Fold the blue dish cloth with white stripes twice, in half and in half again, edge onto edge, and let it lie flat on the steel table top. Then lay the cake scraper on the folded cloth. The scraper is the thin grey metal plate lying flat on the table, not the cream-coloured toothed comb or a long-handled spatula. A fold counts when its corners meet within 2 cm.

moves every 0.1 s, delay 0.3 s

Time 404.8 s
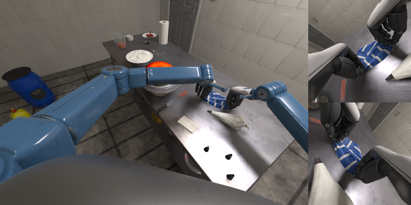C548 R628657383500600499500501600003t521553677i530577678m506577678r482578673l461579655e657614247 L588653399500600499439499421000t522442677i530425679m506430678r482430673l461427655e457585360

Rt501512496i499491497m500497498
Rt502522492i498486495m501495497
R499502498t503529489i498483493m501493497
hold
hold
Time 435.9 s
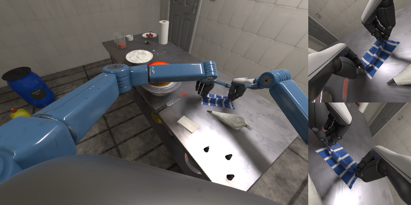C548 R632650393500600497492503600000t521557677i530574679m506572678r482570673l461573655e655612258 L588650399499600497445497416000t522442677i530425679m506430678r482430673l461427655e459583359

R498507499 L498507498
L498501499499500500500
hold
hold
L499498499
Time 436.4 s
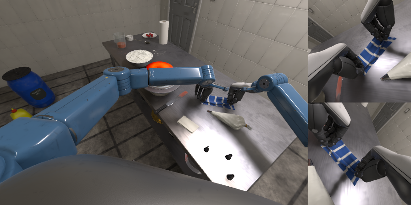C548 R632656389498600491493509599000t521557677i530574679m506572678r482570673l461573655e654613257 L587656395498600491444492418000t522442677i530425679m506430678r482430673l461427655e458586359

hold
L499499500
R499498499 L499499500
hold
hold
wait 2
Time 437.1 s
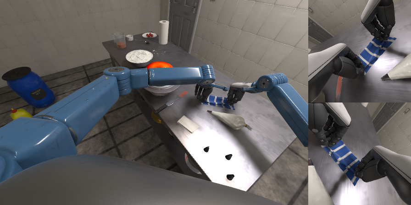C548 R632656389498600491493509599000t521557677i530574679m506572678r482570673l461573655e654613257 L588656395498600491444492417000t522442677i530425679m506430678r482430673l461427655e459586359

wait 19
R499499498t503524491i499485494m500495497r500501500l500501500 Lt502475490i498515494m501506496r500498500l500499500
R499499497t502510496i499496498m500504499r500509501l499508500 L498499497t501490495i499504497m500496498r500491501l499492501
R499498496t501492499i499510500m500514500r500518500l499515501 L497499496t500508499i500489500m500486500r500481501l499485500
R499498496t500484500i499516499m500514499r501513499l500518500 L497498496t500516500i500486499m500486499r501486500l500483500
R499499496t501482501i500520500m500514500r500511499l501511499 L497498497t500519502i500485500m500484501r500489499
R499499496t500491501i500509500m500507501r500507500l501507499 L497498497t500510501i500493500m500491501r500494499l501493500
R499498496m500503501 L497499497t500502500
R499498496t500501500i500497499 L497499496i500501500
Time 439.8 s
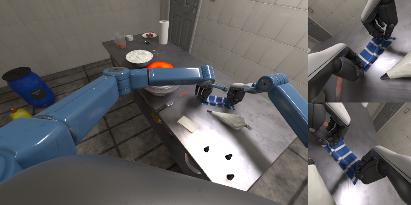C548 R632656388498600491493509599012t522550676i529583678m506584677r483585672l460588656e655613256 L587656395499600491444492417011t522449676i530415678m506417677r482414673l460412655e458586359

R499498496 L497499496
R499497496 L497498497
R499493497 L498493498
R499488499 L498487498
R500483500 L499483499
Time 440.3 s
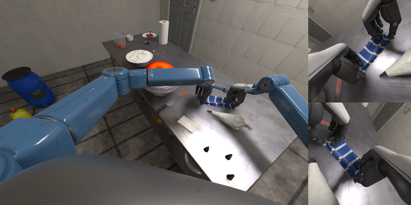C548 R632656386498600491493509599028t521542677i530591678m506591678r483592672l461595655e656613254 L586656393498600491444492417028t522458677i530409678m506409678r482408672l461405655e457586359

R500482500e502492507 L499483500
R502482502501501499500 L498483503501500500500
R504483504502502499500 L497483506502499500500
R506484507503502499500 L495484509503499500500
R508485509503502499500 L495485511503499500500
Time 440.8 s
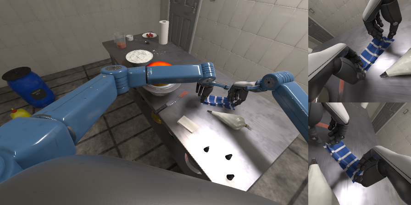C548 R632650386498600491493508599028t521542677i530591678m506591678r483592672l461595655e657610255 L586651393499600491444492417028t522458677i530409678m506409678r482408672l461405655e456584360

R510485510503503499500 L494486513504498500500
R510486509504503499500 L494487513504498499500e500492502
R508488508504503499500 L495489511503499499500
R506491505503502499500 L496491509503499500500
R502495503 L497494505
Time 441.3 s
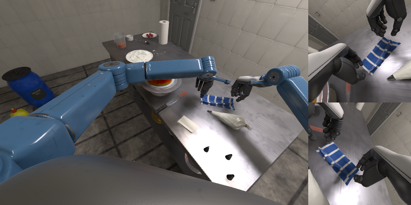C548 R636643390499600496497504600028t521542677i530591678m506591678r483592672l461595655e658608257 L584643399499600496446496416028t522458677i530409678m506409678r482408672l461405655e455580361

hold
hold
R499498499
hold
hold
